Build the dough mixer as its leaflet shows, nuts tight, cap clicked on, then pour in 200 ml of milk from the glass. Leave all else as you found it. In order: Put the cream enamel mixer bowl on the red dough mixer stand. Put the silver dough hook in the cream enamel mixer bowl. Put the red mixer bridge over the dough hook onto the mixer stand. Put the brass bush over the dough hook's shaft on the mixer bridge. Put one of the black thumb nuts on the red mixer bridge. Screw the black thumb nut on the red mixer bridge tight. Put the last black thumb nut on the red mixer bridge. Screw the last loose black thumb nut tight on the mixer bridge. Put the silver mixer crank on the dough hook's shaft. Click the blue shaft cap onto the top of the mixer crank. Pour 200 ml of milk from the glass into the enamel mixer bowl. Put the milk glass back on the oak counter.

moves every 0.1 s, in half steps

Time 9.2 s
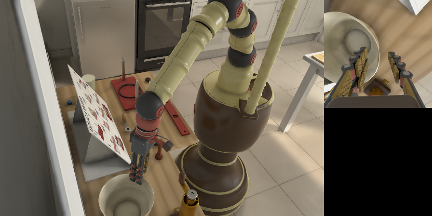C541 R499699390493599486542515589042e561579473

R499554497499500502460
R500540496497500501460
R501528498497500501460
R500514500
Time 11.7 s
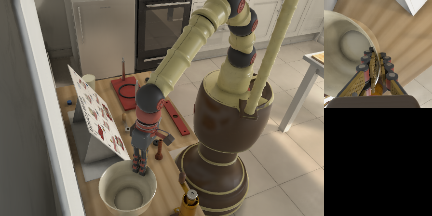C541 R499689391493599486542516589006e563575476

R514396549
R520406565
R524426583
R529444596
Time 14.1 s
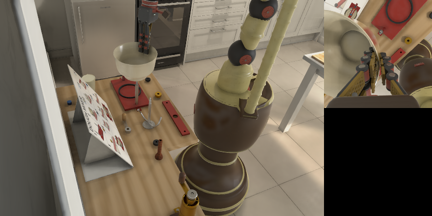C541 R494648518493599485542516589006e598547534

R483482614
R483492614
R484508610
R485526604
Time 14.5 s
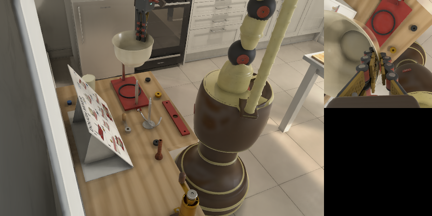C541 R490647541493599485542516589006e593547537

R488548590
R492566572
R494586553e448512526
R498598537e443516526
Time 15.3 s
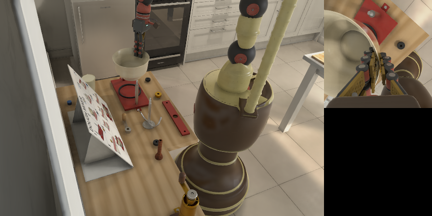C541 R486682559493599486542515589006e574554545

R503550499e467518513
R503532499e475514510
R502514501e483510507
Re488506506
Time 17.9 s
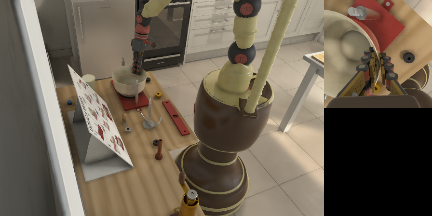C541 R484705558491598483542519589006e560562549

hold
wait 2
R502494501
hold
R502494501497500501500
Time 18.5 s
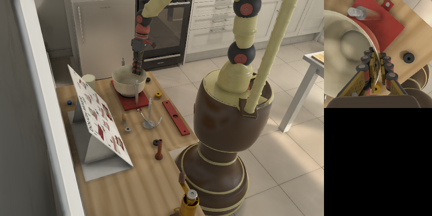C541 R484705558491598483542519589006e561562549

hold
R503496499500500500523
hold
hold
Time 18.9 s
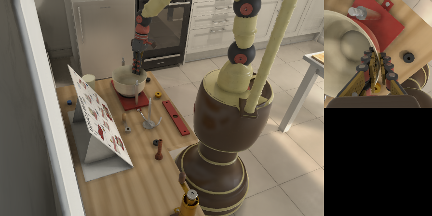C541 R484705558491598483542519589006e561562549

R502498501
hold
hold
hold
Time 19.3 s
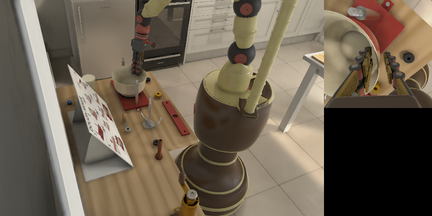C541 R484705558491598483542519589028e560562549

hold
R503492499
R503474499
R501452498
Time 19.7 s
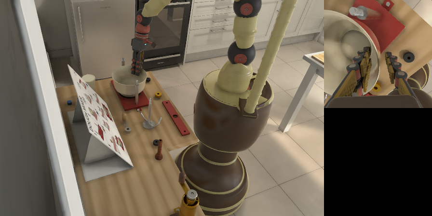C541 R484703557491598483542519589029e562561549

R502432496
R506424487501500498506
R510424465503500499500
R514434438504500497500
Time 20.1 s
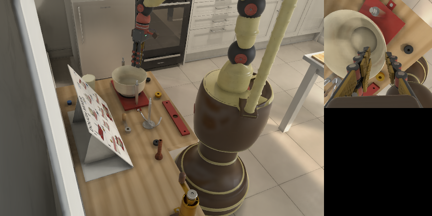C541 R485689554491598484542519589029e571556545

R520448414506500496500
R525460399507500495500
R526470391506500496500
R525476390506500496500
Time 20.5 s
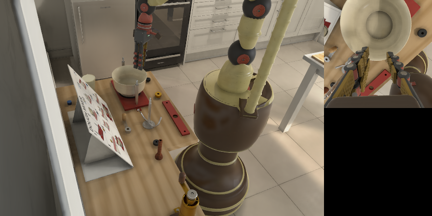C541 R490680534493599489543512590035e580552536

R527482389507500495500
R527486389507500495500
R527488389504500495500
R527490389504500495500
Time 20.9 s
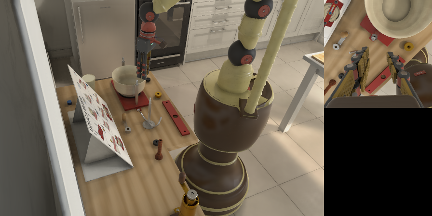C541 R496678511496600496543505590035e584550530

R526492391504500495500
R527496393504500495500
R524500405504500497500
R520504423502500496500
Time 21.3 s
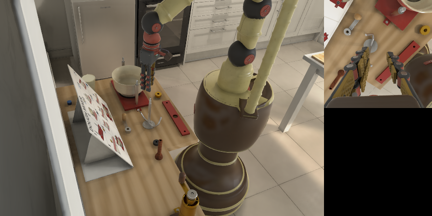C541 R502677489499600501543500590035e583551523

R513510446
R509514469
R504508487
R504502497
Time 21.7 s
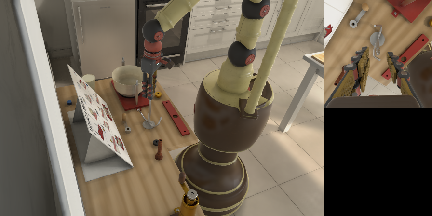C541 R503680480500600501543499590035e581552520

hold
hold
hold
hold
R503496504
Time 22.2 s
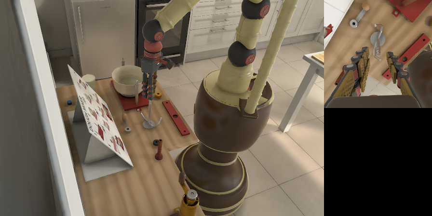C541 R503680480500600501543499590035e581552520

hold
hold
hold
R504512502
R504530502
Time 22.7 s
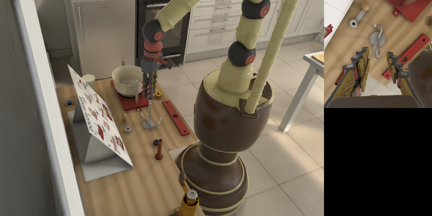C541 R504681481500600501543500590035e581552520

R504544502498498499500
R502546501
R503544504
R504538502499500502464
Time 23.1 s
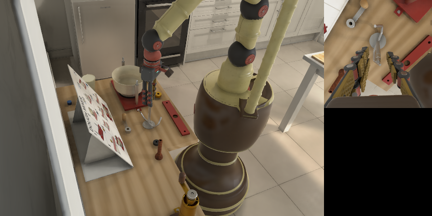C541 R504691481501600500542500591035e575555518

R504530502
R504520502
R503510504
hold
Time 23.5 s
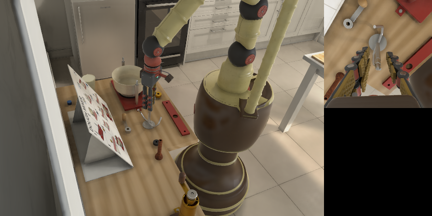C541 R504696481500600500542500591031e573556516

R502496501
hold
hold
hold
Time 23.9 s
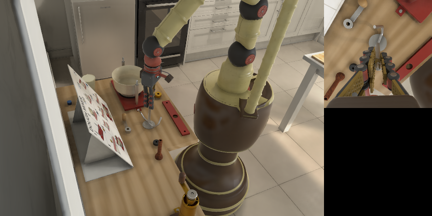C541 R504696481500600500542500591010e573556516

hold
hold
hold
R502476501
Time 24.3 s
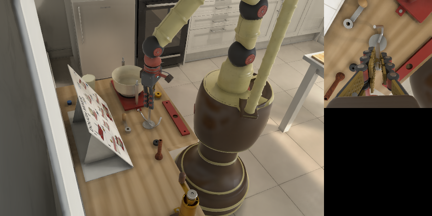C541 R504696481500600500542500591009e573556516

R502452501
R501424503500502500500
R502410505
R497398512500502500500
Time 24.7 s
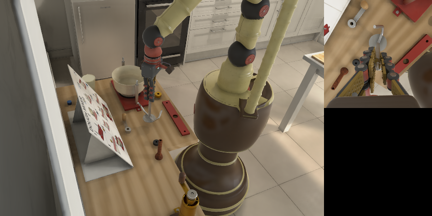C541 R504683481500600500543500590009e580553520

R493392519500504500500
R487392531
R482398542500504500500
R477408558500504500500
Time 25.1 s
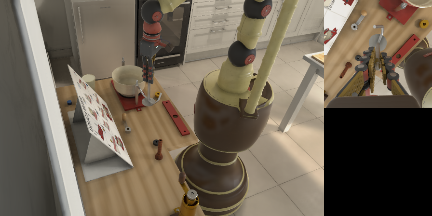C541 R501662487500600500545500589009e588549525

R470420570500504500500
R464434583501504503500
R463448591502504501500
R460460596502504501500
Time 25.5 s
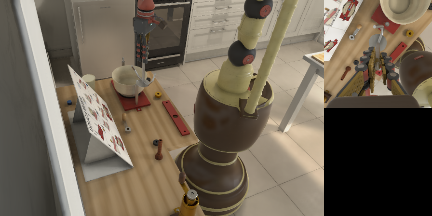C541 R494648502500600499548501588009e590547529

R458474600502504501500
R457486603502504501500
R457498602502504501500
R461516594502504501500
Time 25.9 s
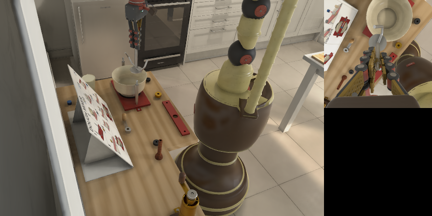C541 R484646522500600499550501586009e584548532

R465532585502504501500
R473556569502504501500
R479572552
R488588534502502501500
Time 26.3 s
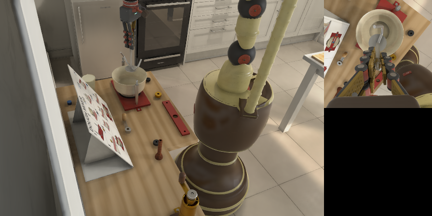C541 R477657536500600499552501585009e575551535

R494592522
R502588510
R503572504
R504552502
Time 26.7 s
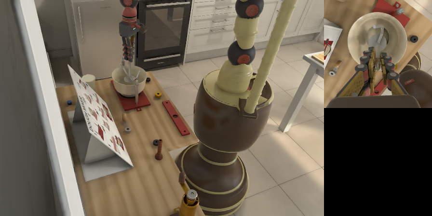C541 R476675539500600500553500585009e568555536

R504534502
R501516503
hold
hold
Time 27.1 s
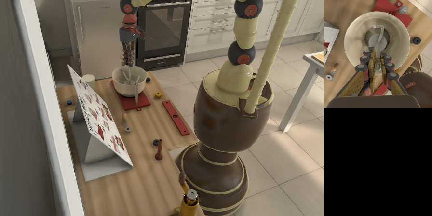C541 R476680539500600500553500585009e565556536

hold
R502510501
R502526501
R502536501500502500500
R502532501
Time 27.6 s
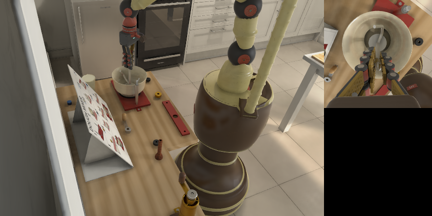C541 R476685539500600500553500585009e563558536

R504526502
R504520502
R504514502
R504508502
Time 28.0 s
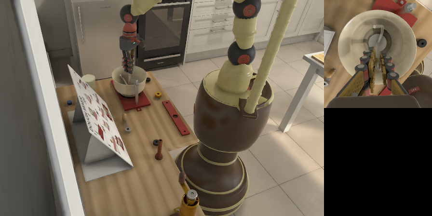C541 R476691539500600500554500584009e560559536

R502502501
hold
hold
R502498501500500500523
hold
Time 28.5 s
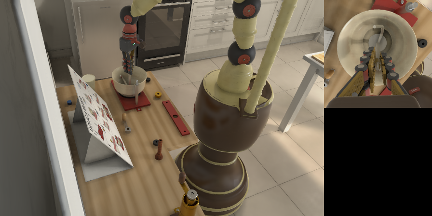C541 R476691539500600500554500584009e560560536

hold
hold
R503498504
hold
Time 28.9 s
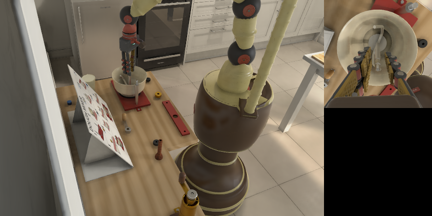C541 R476692539500600500554500584031e560560536

hold
hold
R502484501
R502462501
R502442501
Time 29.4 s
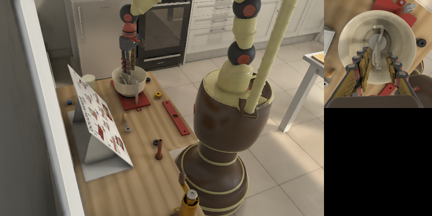C541 R476689539500600500554500584032e561559536

R504432502
R507438499
R512454493
R527472480500502500528
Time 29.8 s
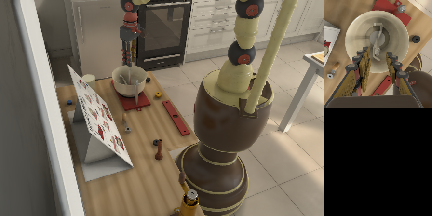C541 R477677538500600500554500584032e568555536

R547486467500508500500
R567496453500512500500
R582502442498516499500
R589510436498522499500
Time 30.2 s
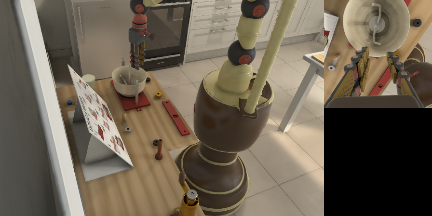C541 R489676529499600500560500580039e579552533

R591514435498524499500
R591516435498526499500
R592518434498526499500
R591524435498528499500
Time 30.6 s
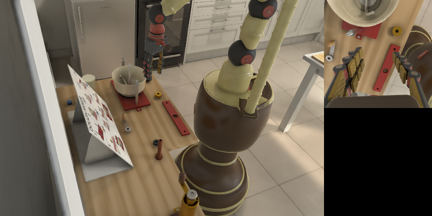C541 R509680515499600500574500567060e592549531

R589532436498528499500
R582544440498526499500
R579558443498526499500
R568572451498524499500e479508483
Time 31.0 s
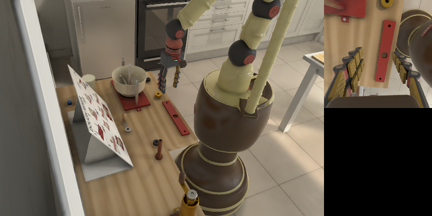C541 R526689503499600501586501552060e599550530

R557584461496522498500e458512473
R540588473496518498500e444518468
R526582484498514499500e439522466
R514568494497510501500
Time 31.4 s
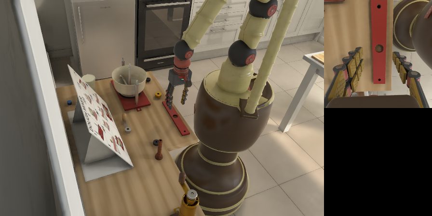C541 R535707496500600501592500540060e589553524

R505548498
R504528502
R502510501
hold
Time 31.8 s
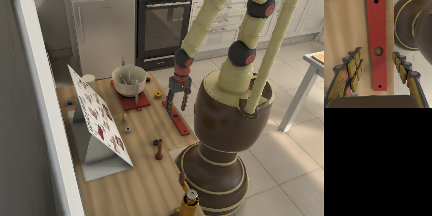C541 R536715496499600500593501538060e583556521

hold
hold
R502512501
R504526502499500497500
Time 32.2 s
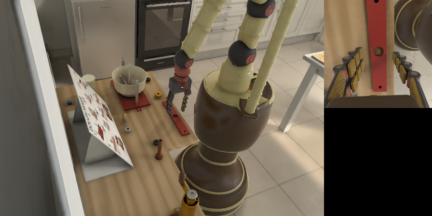C541 R536717496499600500593501538060e582556520

R504534502
R501532503500500500460
R503528504500500500460
R504520502500500500460
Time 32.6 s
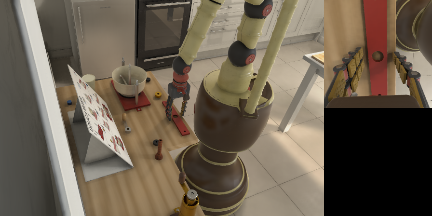C541 R536724496501600500593499538060e575560517

R502508501499500502500
hold
R504496502500500500460
R502498501500500500460
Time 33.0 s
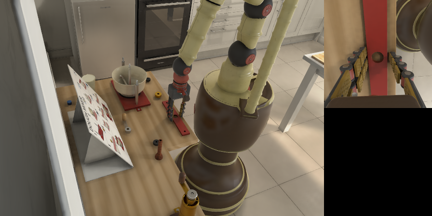C541 R536725496501600500593500538041e574561517

R500498500500500500460
R501498503500500500490
R501498503500500500490
R502498501500500500490
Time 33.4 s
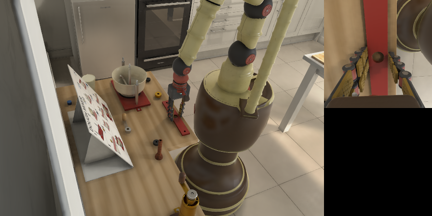C541 R536725496500600500593500538039e574561517

hold
hold
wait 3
R501476503
R501452503
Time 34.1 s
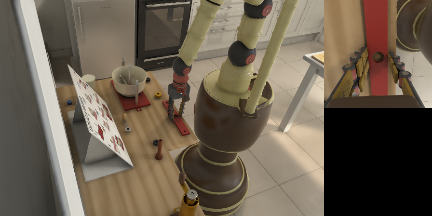C541 R536723496501600500593499538039e575560517

R497428505
R494412508
R484402515
R472396522
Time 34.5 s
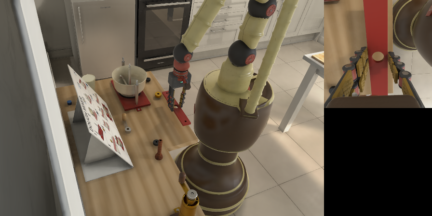C541 R534707497500600500593500538039e589553525

R458400531
R450406538500498500500
R441418545
R433428552
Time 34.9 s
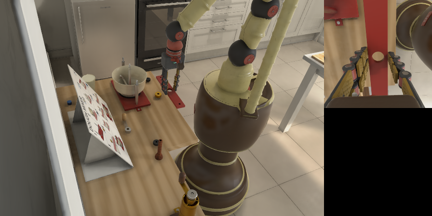C541 R524688504500600499592500539039e597549530

R426442557503498499500
R421450562
R418458563
R418462564
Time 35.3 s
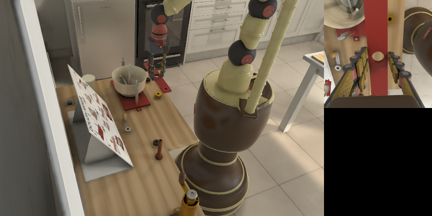C541 R507678516501600499592499539039e591549531

R417468566
R416470568502498501500
R417474566
R420482564
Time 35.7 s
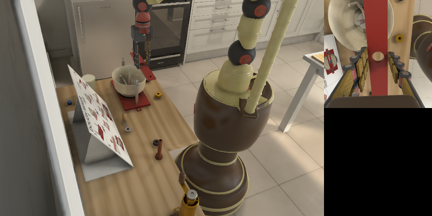C541 R490672529502600499592499540039e579551533

R429492555
R442502545
R465514530
R482520518501498503500
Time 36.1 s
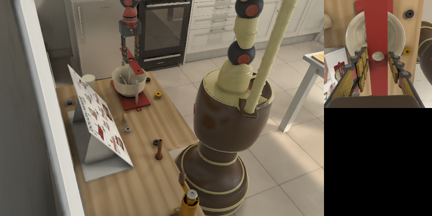C541 R477673538502600500592499540039e568554536

R495512506
hold
hold
hold
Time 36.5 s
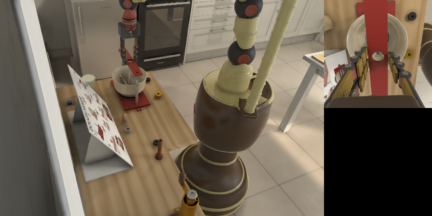C541 R476675538501600500591499541039e567555536

R500510504
R500522504500502500500
R501526503
R502520501
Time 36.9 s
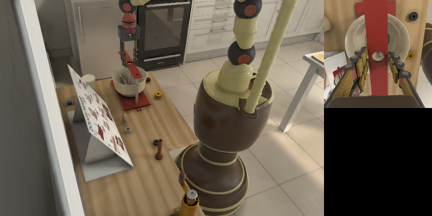C541 R475680539501600500592499540039e565556536

R504514502
R504510502
hold
hold
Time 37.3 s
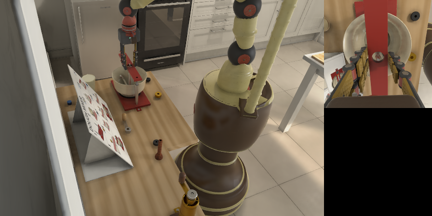C541 R476683539501600500592499540039e563557536

hold
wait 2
R502498501
R502502501
R502506501500498500500
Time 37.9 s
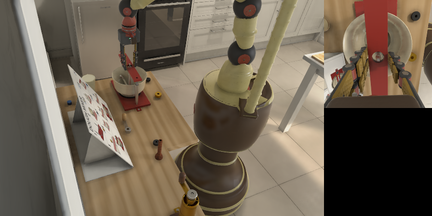C541 R476684539501600500592499540039e563557536

R504506502
R504506502
R504504502
R501504503
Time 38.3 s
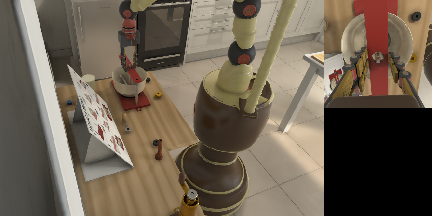C541 R476686539501600500591499541039e562558536

R501506503
R502506501
R504506502
R504506502
